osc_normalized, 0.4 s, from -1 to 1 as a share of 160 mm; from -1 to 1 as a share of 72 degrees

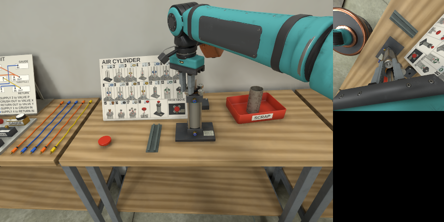R 562 169 225, 0 0 -100, 82 58 0, 22. Base. Camera -18 317 539, 83 -10 -56, -17 -98 -9

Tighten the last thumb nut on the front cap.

[0.017, 0.001, 0.000, -0.003, 0.001, -0.605, 0.70, 0.000, 0.000, 0.000]
